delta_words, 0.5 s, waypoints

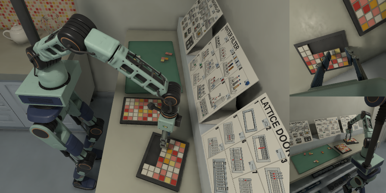R 99 768 471, 2 100 -1, 34 0 94, 58. Base. Camera 835, 1 73 69, 100 -1 0

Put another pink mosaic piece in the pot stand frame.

R right 14 up 20 away 148 tipnear 2 tipright 5 close 11 B500500500
